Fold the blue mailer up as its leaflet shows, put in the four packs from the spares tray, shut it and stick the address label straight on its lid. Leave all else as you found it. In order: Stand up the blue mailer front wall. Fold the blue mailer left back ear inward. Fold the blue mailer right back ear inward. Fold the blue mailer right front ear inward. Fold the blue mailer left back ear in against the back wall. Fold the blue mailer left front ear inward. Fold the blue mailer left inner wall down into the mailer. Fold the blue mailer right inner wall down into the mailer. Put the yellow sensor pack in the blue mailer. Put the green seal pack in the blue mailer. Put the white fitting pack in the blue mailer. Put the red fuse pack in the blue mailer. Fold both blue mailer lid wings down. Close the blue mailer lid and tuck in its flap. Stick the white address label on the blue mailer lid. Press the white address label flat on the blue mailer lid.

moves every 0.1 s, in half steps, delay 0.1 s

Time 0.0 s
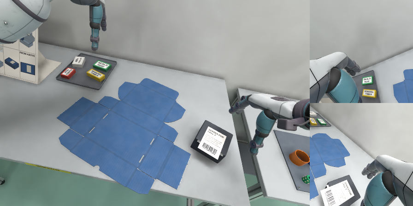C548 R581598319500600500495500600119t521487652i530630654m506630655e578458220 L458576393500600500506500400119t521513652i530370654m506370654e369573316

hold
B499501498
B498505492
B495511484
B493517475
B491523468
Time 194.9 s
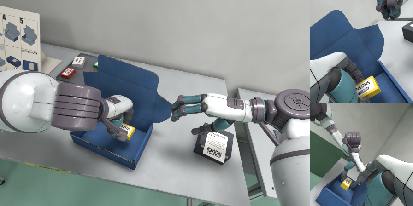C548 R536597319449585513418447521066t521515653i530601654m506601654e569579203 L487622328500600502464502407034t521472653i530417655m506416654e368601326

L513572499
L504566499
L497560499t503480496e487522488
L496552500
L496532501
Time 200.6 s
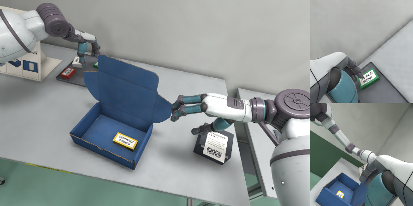C548 R536597319449585513418447521066t521515653i530601654m506601654e569579203 L436626429501600501465502406072t521489653i530396655m505396654e340587329

L533516556503498501500
L527520547
L523530541503498501500
L519536531
L513526516
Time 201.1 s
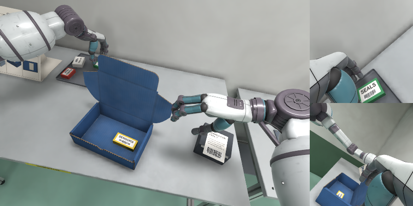C548 R536597319449585513418447521066t521515653i530601654m506601654e569579203 L442633442501600501466501406072t521489653i530396655m505396654e355587331

hold
hold
hold
L502520499
L503540501
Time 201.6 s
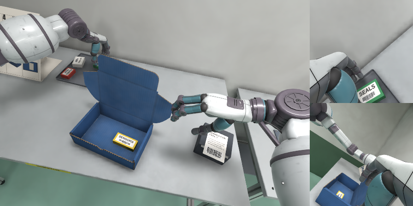C548 R536597319449585513418447521066t521515653i530601654m506601654e569579203 L443634442501600503466503406072t521489653i530396655m505396654e356587331

L503550501
L501542502500502500500
L498526501
hold
hold
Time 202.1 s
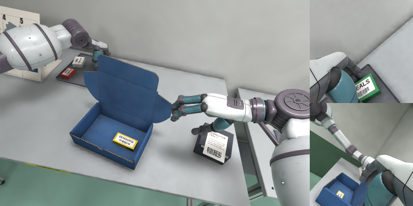C548 R536597319449585513418447521066t521515653i530601654m506601654e569579203 L443643443501600502465502406072t521489653i530396655m505396654e358591330

Lt500497500i500501500m500502500
Lt500494500i500504500m500505500
hold
Lt500495500i500504500m500505500
Lt500496500i500505500m500505500
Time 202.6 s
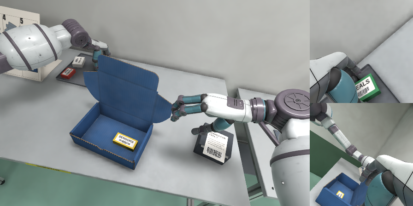C548 R536597319449585513418447521066t521515653i530601654m506601654e569579203 L443643442501600502465502406063t522484653i530399655m505400654e358591330

Li500505500m500505500
Lt500497500i500505500m500505500
Lt500496500i500506500m500505500
Li500506500m500501500
Lt500498500i500503500m500501500
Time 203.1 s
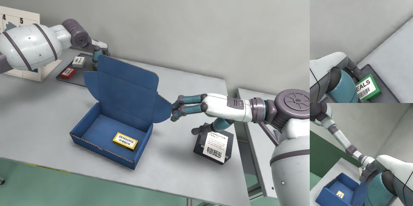C548 R536597319449585513418447521066t521515653i530601654m506601654e569579203 L443643442501600502465502406053t522480653i530406655m505407655e358591330

Lt500490498i500506498m500503499
Lt501483497i500510497m500505498
Lt501481497i500512498m500506499
Lt502481497i499513498m501507499
hold
hold
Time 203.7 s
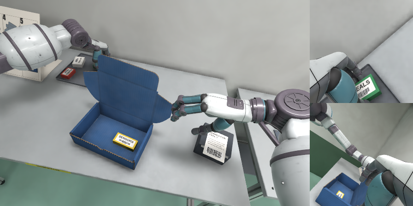C548 R536597319449585513418447521066t521515653i530601654m506601654e569579203 L443643442501600502465502406050t521478653i530408655m506408654e358591330

L502476499i500512498e496484506
L502452499
L501438502
L498448501
L494460496
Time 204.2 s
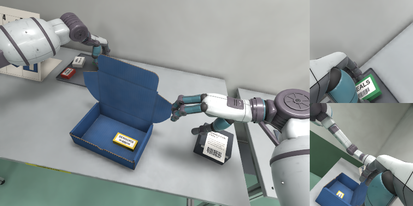C548 R536597319449585513418447521066t521515653i530601654m506601654e569579203 L443636442501600503465503406050t522479653i530408655m506408654e357588331

L492470490500502500500
L484474476
L476476462500504500500
L467480449
L460484436501504497500e414504484
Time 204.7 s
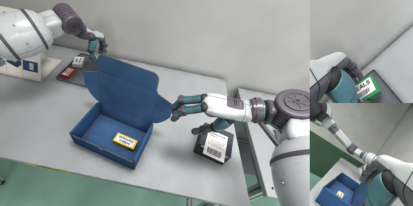C548 R536598319449585513418447521066t521515653i530601654m506601654e569579203 L440627438500600503464503407050t522479653i530408655m506408654e349586331

L455486425
L450484417499504498500
L452488405
L452490401498504501500e404496469
L459490396498504501500
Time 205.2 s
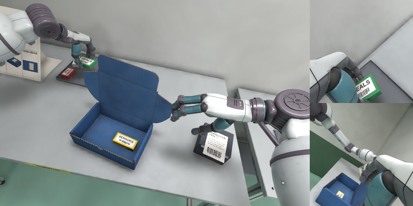C548 R536597319449585513418447521066t521515653i530601654m506601654e569579203 L429623418502600505462505408050t522479653i530408654m506408654e325588324

L464490394500504500500
L478488397497504499500
L490488403497506499500e450486477
L502486407498506501500
L508488406498506501500
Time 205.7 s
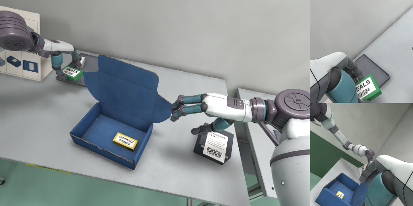C548 R536597319449585514418447521066t521515653i530601654m506601654e569579203 L422620392503600506458507409050t522479653i530408654m506408654e306586316

L511490403496506501500
L510492401496506500500
L511494403497508499500e484492491
L513496409498506501500
L523494416
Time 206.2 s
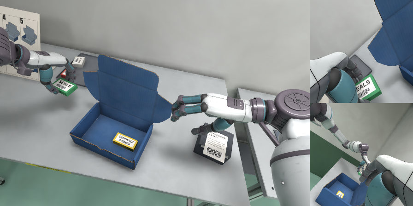C548 R536597319449585513418447521066t521515653i530601654m506601654e569579203 L425618365503600506453507412050t522479653i530408654m506408654e299585312

L536494421496498501500
L555496427496494501500
L570498432496492501500e579526536
L582498440496494501500
L584500447496494501500
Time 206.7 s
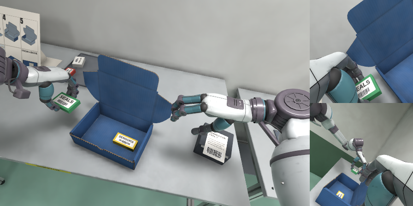C548 R536597319449585513418447521066t521515653i530601654m506601654e569579203 L435617347502600505455505411050t522478653i530408654m506408654e309589317

L586502451498494501500
L587502455e608522528
L590502460501496502500
L589504465499496503500
L591506468498496501500e607514514
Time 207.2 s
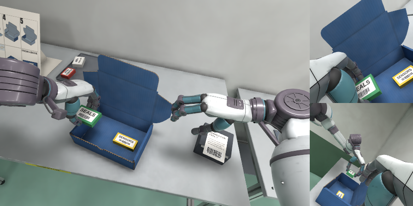C548 R536597319449585513418447521066t521515653i530601654m506601654e569579203 L458617335501600503460504409050t522478653i530408654m506408654e336596325

L588506472
L582504478500496500500
L571506483500496500500
L562510488
L553516492500498500500e551504497
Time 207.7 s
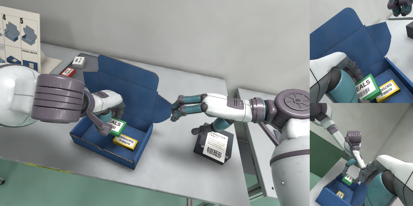C548 R536597319449585513418447521066t521515653i530601654m506601654e569579203 L479618329501600502463502407050t522478653i530408654m506408654e361599327

L543536494
L535552495
L520564496
L509562501t503481497m499507498e494526490
L501558502
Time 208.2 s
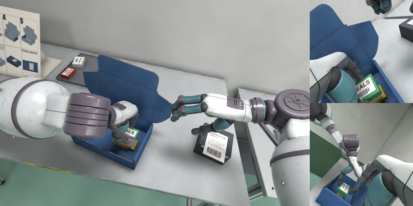C548 R536597319449585513418447521066t521515653i530601654m506601654e569579203 L490629327500600502464501407050t522478653i530408654m506408654e371604325

L501552502
L501532502
L501512502
hold
hold
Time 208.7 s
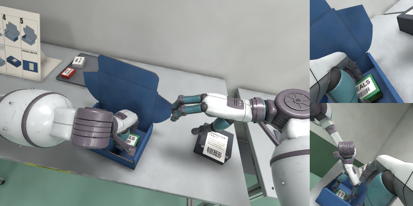C548 R536597319449585514418447521066t521515653i530601654m506601654e569579203 L490638328500600502464502407050t523479653i530408654m505409654e369608323

Lt500485498i500509499m500504499
Lt500495500i500503500m500501500
Lt500501500i500499500m500499500
hold
Li500499500m500499500
Lt500501500i500499500m500499500
Lt500502500i500497500m500497500
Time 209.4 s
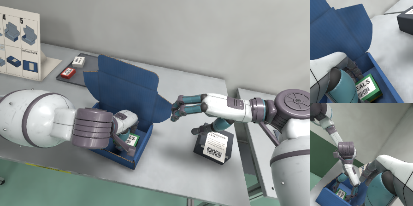C548 R536597319449585513418447521066t521515653i530601654m506601654e569579203 L490639328501600502464502407054t523481653i530406655m505407654e369608323

Lt500506500i500492500m500492500
Lt499507500m500492500
Lt499504500m501494500
Lt499500500
hold
L500496500
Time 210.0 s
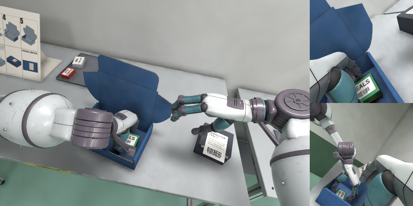C548 R536597319449585513418447521066t521515653i530601654m506601654e569579203 L490639328500600502464502407068t522487653i530398655m506398654e369608323

L499474498
L499450498e507476512
L496436500
L487436499500502500500
L468442500500506500500
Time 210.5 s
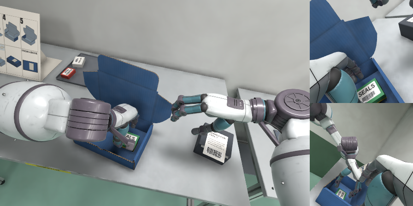C548 R536597319449585513418447521066t521515653i530601654m506601654e569579203 L489629327501600502464502407068t522486653i530398655m506398654e370604325

L449452503500506500500e451472513
L434468507500506500500
L425482512500504500500
L416492521500504500500
L407494526e395484494
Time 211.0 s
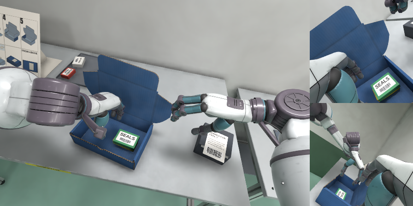C548 R536597319449585514418447521066t521515653i530601654m506601654e569579203 L474620329501600503459503409068t522486653i530398655m506398654e356599327

L400492531500502500500
L399494533500504500500
L400496540
L402498545500502500500t500502500i500498500m500499500e384468473
L407498554500496500500t500504500i500496500m500496500
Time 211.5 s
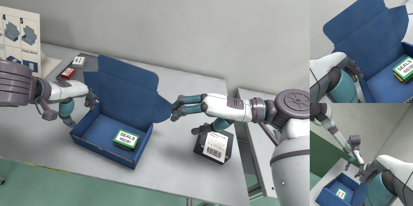C548 R536597319449585514418447521066t521515653i530601654m506601654e569579203 L449618337502600504457504410068t522486653i530398655m506398654e327595323

L412498561502492499500t500501500i500499500m500499500
L417500572502488499500t500503500i500497500m500496500
L422502580502486499500t500502500i500499500m500499500e431470472
L442500587500486500500t500505500i500495500m500495500
L463500592500484500500t500507500i500493500m500494500
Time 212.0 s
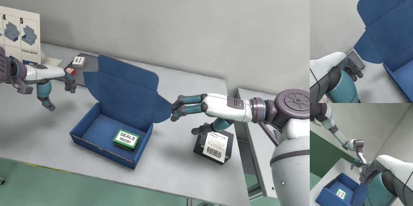C548 R536597319449585514418447521066t521515653i530601654m506601654e569579203 L427618355502600505465505407075t522490653i530394655m506394654e304588315

L481506598502482499500i500494500
L486510605503482501500t500503500
L487510608503482501500e525500514
L485508609502482499500
L484510607502482499500
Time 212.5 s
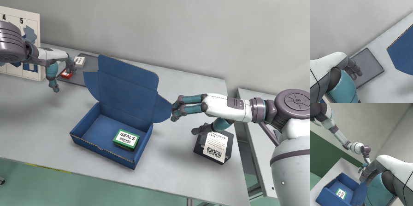C548 R536597319449585513418447521066t521515653i530601654m506601654e569579203 L421620382501600505479505402088t521496653i530388655m506388654e306587316

L486512607502482499500
L486512605503484501500
L483510604501488502500e538498519
L478510603500490500500
L477508604502490499500
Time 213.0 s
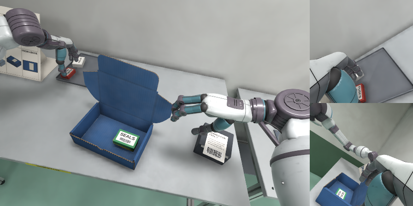C548 R536598319449585513418447521066t521515653i530601654m506601654e569579203 L416622409500600504492504400088t521496653i530388655m506388654e315587320

L478512597502490499500
L482512591500490500500
L486512583500490500500
L487514576501492502500e545492516
L492516566503492501500
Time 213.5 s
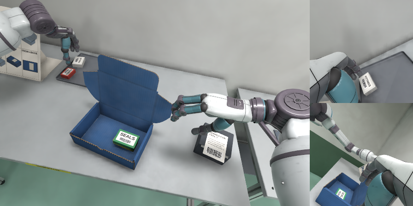C548 R536597319449585513418447521066t521515653i530601654m506601654e569579203 L410626432501600501501501400088t521496653i530388655m506388654e326587325

L495520558503492501500
L503534546
L510538535
L509530518
hold
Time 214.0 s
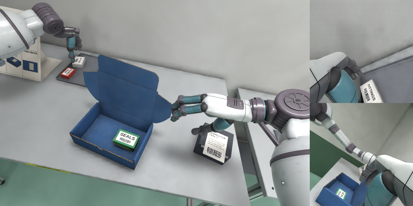C548 R536597319449585513418447521066t521515653i530601654m506601654e569579203 L410633445500600501505501400088t521496653i530388655m506388654e337587328

hold
hold
hold
hold
L503502501
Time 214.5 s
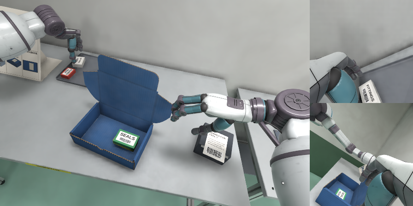C548 R536597319449585513418447521066t521515653i530601654m506601654e569579203 L410633445500600502505502400088t521496653i530388655m506388654e338588328

hold
hold
hold
L502518499
L506536500500498500500
L508548499
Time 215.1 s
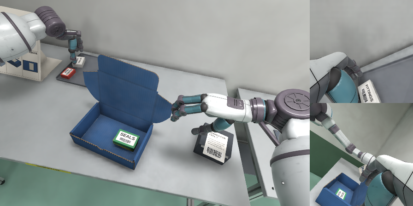C548 R536597319449585513418447521066t521515653i530601654m506601654e569579203 L411636445500600502505502400088t521496653i530388655m506388654e338588328

L507542502
L503528501
hold
hold
Lt500498500i500501500m500502500
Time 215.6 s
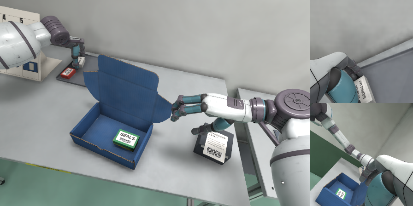C548 R536597319449585513418447521066t521515653i530601654m506601654e569579203 L412643445500600502506502400088t521496653i530388655m506388654e340592327

Lt500495500i500504500m500505500
Lt500495500
Lt500495500i500504500m500505500
Lt500496500i500504500m500505500
L500500500t500496500i500504500m500505500
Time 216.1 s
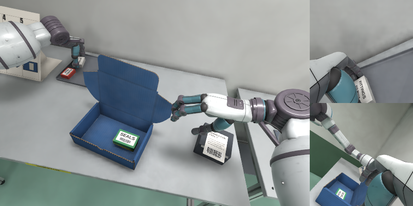C548 R536597319449585513418447521066t521515653i530601654m506601654e569579203 L412643445500600502506502400077t522491653i530392655m506394654e340592327

Lt500496500i500505500m500505500e499494503
Lt500496500i500505500m500505500
Lt500501500i500505500m500499500
Li500505500m500499500
Lt500495500i500502500m500502500
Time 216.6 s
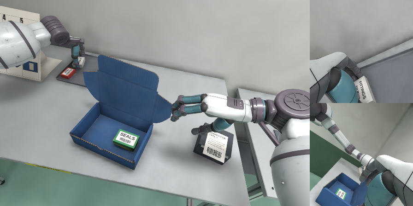C548 R536597319449585513418447521066t521515653i530601654m506601654e569579203 L412643445500600502506502400070t522489653i530399655m506398654e340591328

Lt500486499i500505499m500505499
Lt501479498i500509499m500507499
L500496500t501480498i500511499
L502476499t501480498i500513499m500508499
L502452499
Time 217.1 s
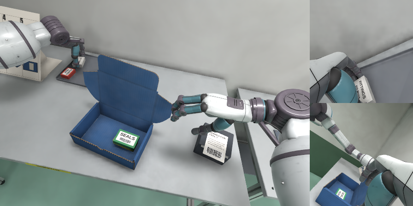C548 R536597319449585513418447521066t521515653i530601654m506601654e569579203 L412642445500600502506502400067t522486653i530399654m506399654e340591328

L501440497
L500446496m500508499
L501458491500504500500
L503470486500506500500
L502480473500508500500e468492495
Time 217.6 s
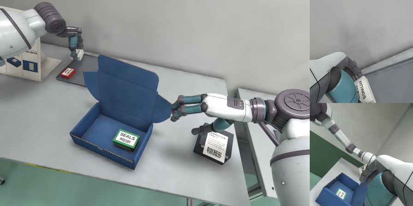C548 R536597319449585513418447521066t521515653i530601654m506601654e569579203 L412630444500600503504503400066t522486653i530400654m506399654e338587329

L503480458500510500500
L502482441500510500500
L505482427501510497500
L507484413500512500500
L508486402500512500500
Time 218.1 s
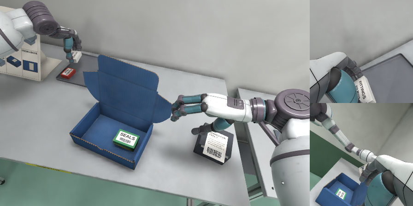C548 R536597319449585513418447521066t521515653i530601654m506601654e569579203 L414625430501600505496505400066t522486653i530400654m506399654e327587326

L509488391500512500500e438496475
L509490387500512500500
L510488389497512499500
L510492390497512499500
L512488401498516501500e458490482
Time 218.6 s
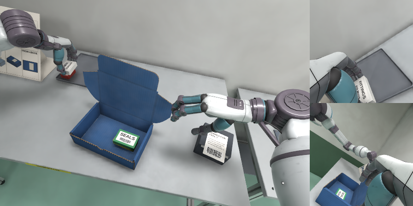C548 R536597319449585513418447521066t521515653i530601654m506601654e569579203 L416622402501600506485506401066t522486653i530400655m506399654e312587319

L513488407498518501500
L515488408498522501500
L518490405497524499500
L521492406497524499500
L522492409496524500500
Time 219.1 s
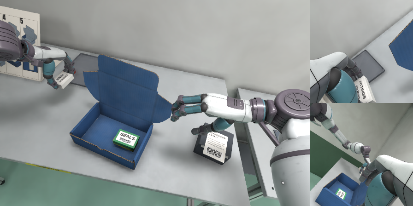C548 R536597319449585513418447521066t521515653i530601654m506601654e569579203 L420619378502600507468507406066t522486653i530400655m506399654e302586314

L526494412496524501500e487490494
L528494414498522501500
L534494418
L543496425
L556498430496496501500
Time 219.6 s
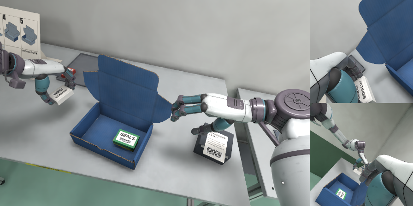C548 R536597319449585513418447521066t521515653i530601654m506601654e569578203 L428617356503600506453506412066t522486653i530400655m506399654e300585313

L567500435496494501500e576526534
L575498440496494501500
L577496450498494501500
L581498459498492501500e603524532
L584504467496492501500
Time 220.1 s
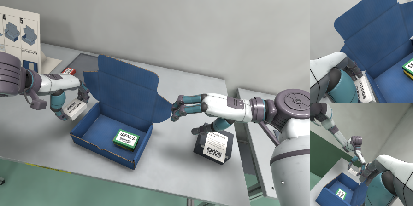C548 R536597319449585513418447521066t521515653i530601654m506601654e569579203 L448617340502600504459504409066t522486653i530400655m506399654e324593322

L582508474497492503500
L574514479499492503500
L559524487500494500500e568518508
L546540490
L530556495
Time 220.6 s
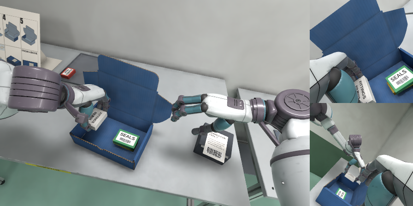C548 R536598319449585513418447521066t521515653i530601654m506601654e569579203 L464621335501600502464502407066t522486653i530400655m506399654e343598326

L520568496
L510568498e497528488
L504562499
L500556500
L498550501
